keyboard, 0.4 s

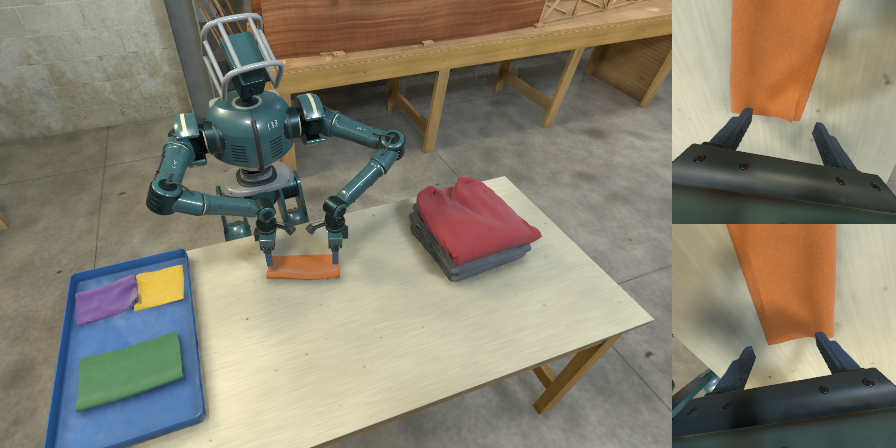R -230 1084 957, -1 100 -1, 4 -1 -100, 84. L -3 1084 966, 0 100 -2, -4 2 100, 84. Base. Camera 1938, 0 70 71, 100 0 0

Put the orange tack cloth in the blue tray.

R> d1 r3 s1 k1 L> a1 r3
